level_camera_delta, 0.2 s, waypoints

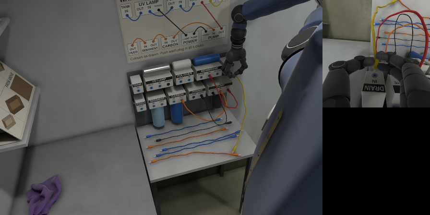R 342 815 1318, -1 100 5, -97 0 -26, 2, tips 0 -14 158, 15 7 161, -15 13 160. Base. Camera 1883, -6 61 79, 100 9 0

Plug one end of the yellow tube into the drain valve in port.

R498500503501500500498t500514492i500488492m500487493 B500500500
